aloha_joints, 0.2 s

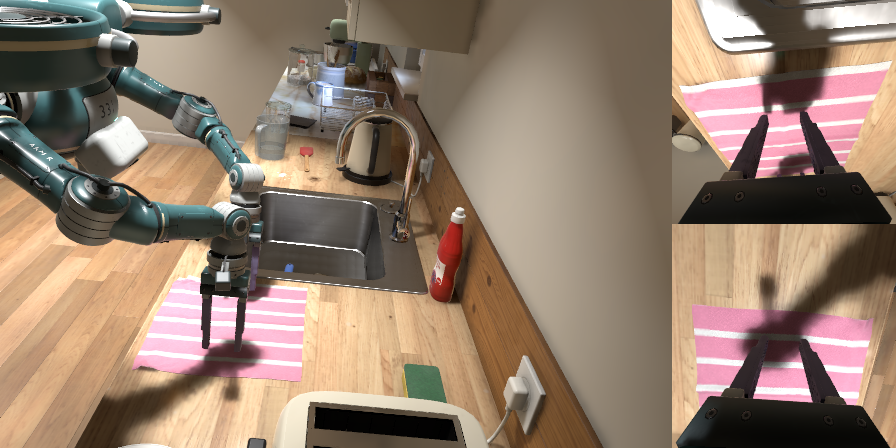R joints 63 25 -86 69 -119 84 136, 389 -187 946, 0 -21 -98, -100 -2 0, 46. L joints 66 11 -91 61 81 -62 -39, 385 6 947, 1 -26 -97, 100 2 0, 46. Torso joints 715. Camera 535 -920 1576, 4 89 -45, 99 1 11
[1.144, 0.189, -1.585, 1.070, 1.407, -1.082, -0.687, 0.57, 1.105, 0.429, -1.494, 1.203, -2.073, 1.463, 2.381, 0.57, 0.715]

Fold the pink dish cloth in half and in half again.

[1.107, 0.155, -1.581, 0.984, 1.413, -1.057, -0.744, 0.57, 1.077, 0.402, -1.503, 1.139, -2.088, 1.418, 2.362, 0.57, 0.715]
